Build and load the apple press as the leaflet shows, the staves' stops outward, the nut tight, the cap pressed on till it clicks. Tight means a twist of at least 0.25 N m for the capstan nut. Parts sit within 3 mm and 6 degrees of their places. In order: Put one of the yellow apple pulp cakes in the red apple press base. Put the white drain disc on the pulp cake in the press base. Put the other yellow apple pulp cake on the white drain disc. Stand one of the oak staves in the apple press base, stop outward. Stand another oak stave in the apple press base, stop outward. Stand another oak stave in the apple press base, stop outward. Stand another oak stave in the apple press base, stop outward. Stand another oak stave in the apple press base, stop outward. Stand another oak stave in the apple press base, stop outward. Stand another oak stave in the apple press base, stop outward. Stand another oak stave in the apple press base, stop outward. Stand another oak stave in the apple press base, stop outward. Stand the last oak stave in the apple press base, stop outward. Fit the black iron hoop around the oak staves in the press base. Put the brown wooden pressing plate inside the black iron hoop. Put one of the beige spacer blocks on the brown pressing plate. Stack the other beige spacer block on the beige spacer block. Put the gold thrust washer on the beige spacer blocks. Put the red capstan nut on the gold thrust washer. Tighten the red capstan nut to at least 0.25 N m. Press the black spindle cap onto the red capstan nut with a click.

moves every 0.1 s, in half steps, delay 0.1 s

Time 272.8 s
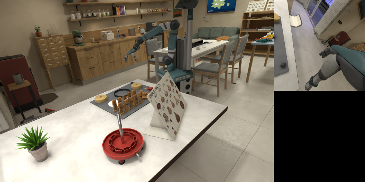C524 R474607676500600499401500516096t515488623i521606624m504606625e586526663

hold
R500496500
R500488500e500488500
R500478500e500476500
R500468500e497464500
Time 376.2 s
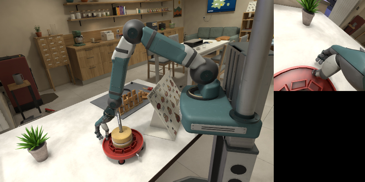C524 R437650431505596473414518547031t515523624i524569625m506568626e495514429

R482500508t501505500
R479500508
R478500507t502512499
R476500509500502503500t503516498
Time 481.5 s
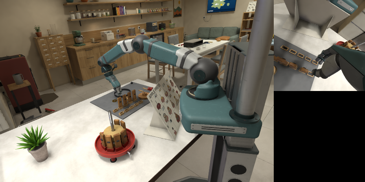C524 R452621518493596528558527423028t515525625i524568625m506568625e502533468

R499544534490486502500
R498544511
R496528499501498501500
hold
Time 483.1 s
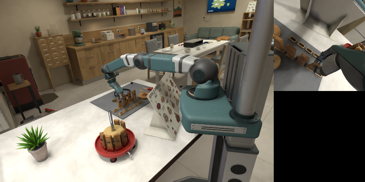C524 R453637524489597522565524427010t516533625i525558626m506559626e502557474

Rt500509497i499497498m500497498
Rt501514495i499496497m500495497
Rt501514495i499494498m500494497
Ri499493498m500493497
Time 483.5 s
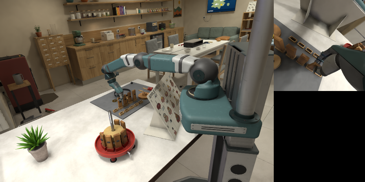C524 R453637524489597522565524427008t515535624i524558625m506559625e502557474

hold
hold
R498494496t501511497i498494498m499494497
R495488490i498495498
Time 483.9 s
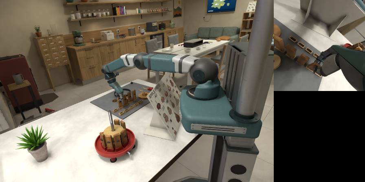C524 R453637524489597522565523427008t515534624i524557625m507558625e502557474

R491488486500498500500t501510498m499495498
R489490485500496500500t501509497
R492492488
R497490492500498500500i500496499m500496498
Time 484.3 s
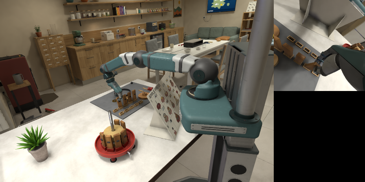C524 R451635521489597522566524429008t515534624i523557625m506558625e501554473

R498474496
R499458499500502500500t502509498
R499450492506512500500
R497452479511524496500t501508498
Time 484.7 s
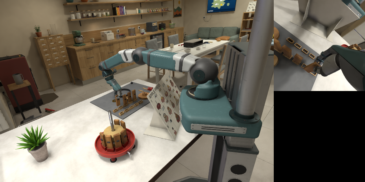C524 R450627520490597524564525427008t516535624i524558626m506558625e501546471

R493462462521544492500
R491478450528562490500
R489484440532574491500
R489484440532580494500
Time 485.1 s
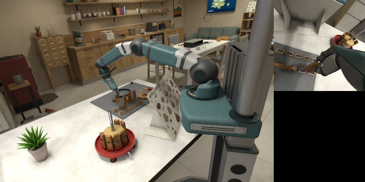C524 R449622512506592540538535414008t516535624i524558626m506558625e500536467

R491482441531584495500
R489482443530586497500
R490482445528586498500
R490484448524588500500
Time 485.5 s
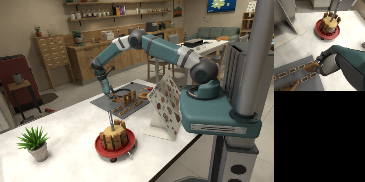C524 R448618499536581547486554417008t516535624i524558626m506558625e499526459

R490482448523590501500
R491482450521590503500
R493482448520592504500
R493482451517592507500
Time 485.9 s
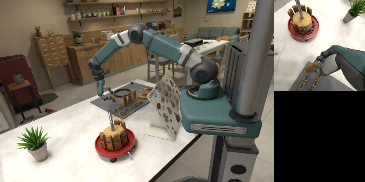C524 R446614487561575527441565452008t516535624i524558626m506558625e500518453

R493480451515594508500
R496480451512594508500
R498480451510594509500
R498478451509594511500
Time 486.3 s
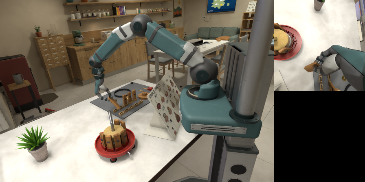C524 R445610473562578487424563515008t516535624i524558626m506558625e505507446

R498478448506594511500
R501480448502592513500
R503482449501588514500
R503490452499578513500
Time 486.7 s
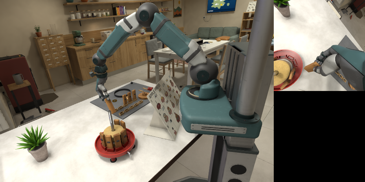C524 R444606461534583456445555562008t516535624i524558626m506558625e513497440

R506516457498554509500
R508544464498530506500
R508562473
R507566480
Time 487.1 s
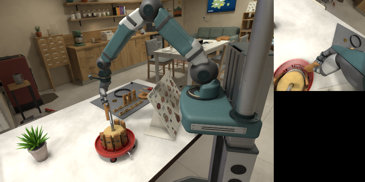C524 R445611453517584448461554575008t516535624i524558626m506558625e514495437

R505558486500498500500
R504544490500496500500
R504524496500498500500
hold
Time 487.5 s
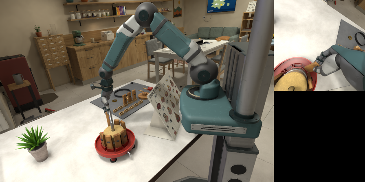C524 R446622451518584448460554574008t516535624i524558626m506558625e509499438

hold
hold
R502504494500502506500t501507498i498495498m500497499
R505508488502504510500
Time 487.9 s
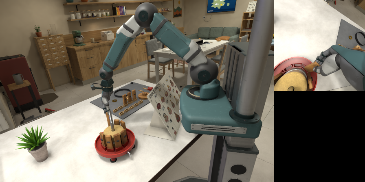C524 R446623450516584449460553575008t516535624i524558626m506558625e509499437

R506508484502506513500
R505508486502506513500
R504512493
R501514499
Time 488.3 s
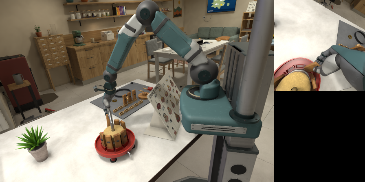C524 R447625448508586450459549577008t516535624i523558625m506558625e510498436

R499512504500502500500
R498504509
R505500510500502500500
R509500508500502500500
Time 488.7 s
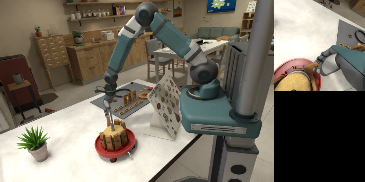C524 R447627449508586450459549577008t516535624i523558625m506558625e510499437

R507504504
R501506499
hold
hold
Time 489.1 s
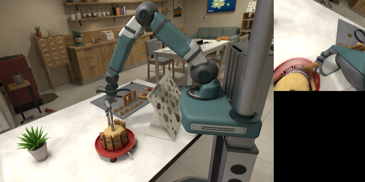C524 R448627449507586449460549578008t516535624i523558625m506558625e510499437

hold
R501502496500498500500t500504499i500497499m500498499
R499502492t500501500i500499500m500499500
R495502488500496500500t500498500i500502500m500502500
R493502483500496500500t500496500i500505500m500505500
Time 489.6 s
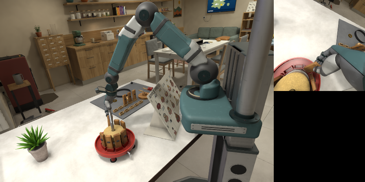C524 R448627448508586450459549577009t516534624i524558625m507558625e510499437

R493500481500496500500t500494500i500508500m500508500
R494500479500496500500t500495500i500507500
R497502479500494500500t500497500i500504500
R501504477500494500500i500501500m500501500
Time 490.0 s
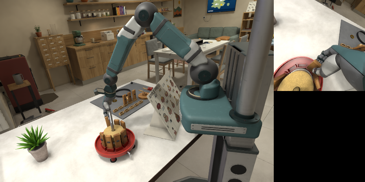C524 R446628445509586450457549576021t515528625i524565625m507565625e509499435

R506504478500496500500
R507504483500498500500
R506504487500498500500
R504504490500498500500
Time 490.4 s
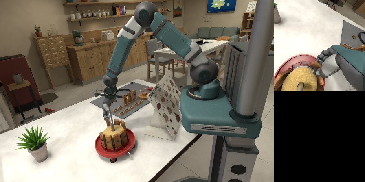C524 R447628441511586450455549575023t515528624i524566625m506565625e509499433

R501502493
hold
hold
hold
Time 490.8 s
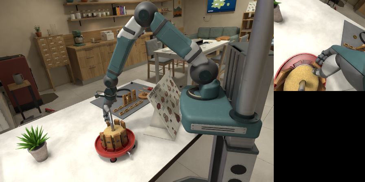C524 R448629439511586450454549574023t515528624i524566625m507566625e508499433

R500496500t500497500i500503500m500504500
R500490500
R500476500t500497500i500503500m500503500
R500460503t500499500i500501500m500499500
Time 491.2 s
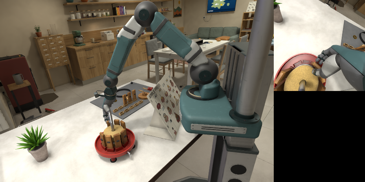C524 R448628439511586450454549574028t515526624i524568625m507569625e509498433

R498448509m500499500
R495442517499504499500t500501500i500499500
R496450531497518497500
R500466548494534495500
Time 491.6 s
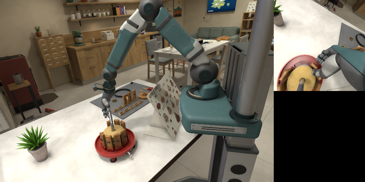C524 R447618441511586450455549575029t515525624i524569625m507568625e514493432

R510486567491554492500
R516502584488570489500
R523510598486584485500
R523512606486592482500
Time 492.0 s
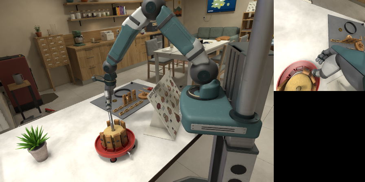C524 R448614454495582444487555582028t515525624i524568625m507568625e517493437

R524510609489596482500
R525510608489596482500
R525512608492598479500
R524512609493598478500
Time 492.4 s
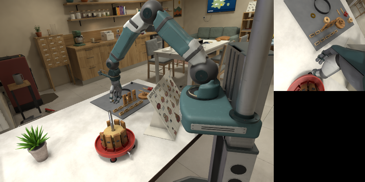C524 R452616476468580449547560565028t515526624i524568625m507568625e516498448

R521510609496596478500
R519510608497594476500
R516510608498594472500
R515510610500594470500
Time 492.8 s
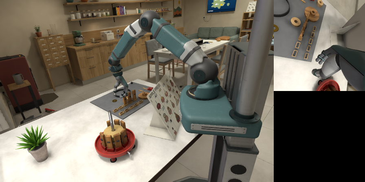C524 R457618501454585475586550513028t515526624i524568625m507568625e513508461

R513510605502588470500
R510512600504580471500
R508524582504566474500
R505538561503548479500
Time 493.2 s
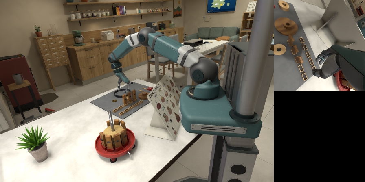C524 R461620525467594502584531456028t515526624i524568625m507568625e510528474

R502544534502528489500
R499544513503512497500
R499528501
hold
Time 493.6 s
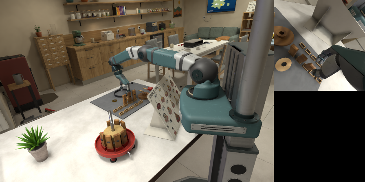C524 R462628534478597510574523437028t515526624i524568625m507568625e508549480

hold
hold
hold
R497516500
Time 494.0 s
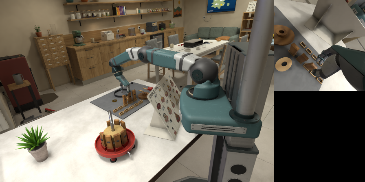C524 R462630534478597511574524437028t515526624i524568625m507568625e508549480

R497530500t500505500i500495500m500495500
R500536500
R500532500t500505500i500494500m500495500
R500518500t500504500i500494500m500495500
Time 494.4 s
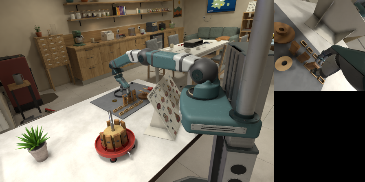C524 R462635534478597511574524437021t515529624i524565626m507565625e508554480

R500506500t500504500i500494500m500495500
Rt500504500i500494500m500495500
Rt500505500i500494500m500495500
R500500500t499500500i500499500m500495500
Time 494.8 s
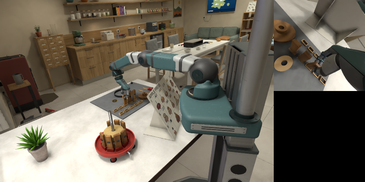C524 R462637534478597511574524437011t515533625i524559626m507559625e508555480

Rt500503499i499497499m500499499
Rt500509497i499495498m500498498
Rt501515496i499493498m499497498
Rt501516495i499492497m499495497
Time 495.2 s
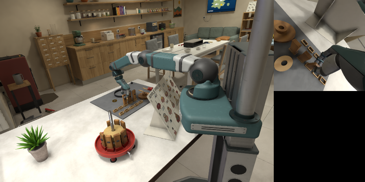C524 R462637534478597511574524437010t515532625i524557626m507557625e508555480

Rm499494498
Ri498491497
hold
Rt501513496i498492497m500495498
R498494496t501512496
R498488493500498500500t501511497i498493498m500496498
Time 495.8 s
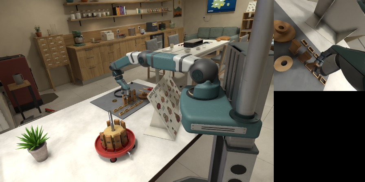C524 R462637534478597511574524437008t515534625i524557626m506557625e508556480

R496488489
R495490488500498500500t501510497
R495492488500498500500m500497498
R498488490500498500500
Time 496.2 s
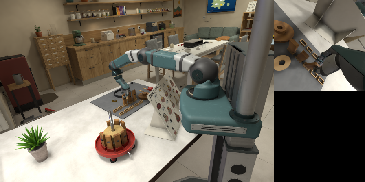C524 R461635532478597510575524438008t515534625i524557626m506557625e507551479

R501474496t501509497i499494498m500497499
R501456499
R504430493501498501500
R507410480
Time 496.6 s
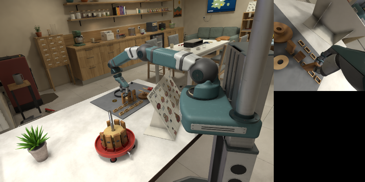C524 R461628530478597510575524439008t515534624i524557626m507558625e508541478

R511394464501496501500
R513392450503494503500
R516400431503490505500
R519418415503488505500
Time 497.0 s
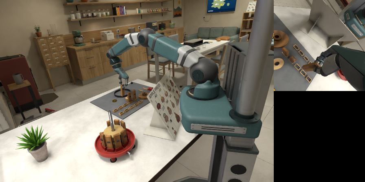C524 R463609524476596512576527441008t515534624i524557626m507557625e511523472

R525446399505486507500
R529472386505484507500
R531488378506480508500
R533496375505478510500
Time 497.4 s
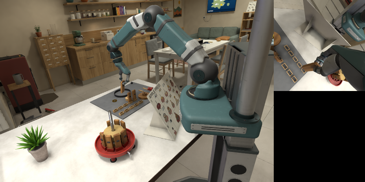C524 R468597500468594513581534452008t515534624i524557626m507557625e522495452

R533500375505476510500
R533500375505474510500
R535500376505472510500
R535500376503470508500
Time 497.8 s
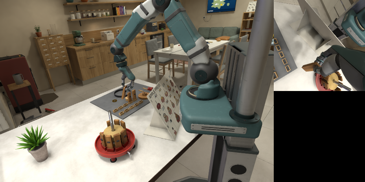C524 R473596476460591512584542466008t515534624i524557626m507557625e531485439

R534500378503468508500
R534502380504464511500
R531508386504462511500
R530514393502462510500
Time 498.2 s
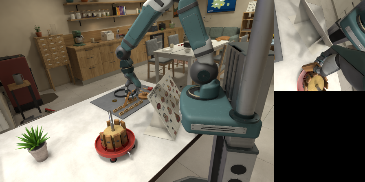C524 R480597449451587504586549488008t515534624i524557626m507557625e543478425

R524528409501466508500
R518544428500472506500
R509560454500480503500
R501570474500488503500
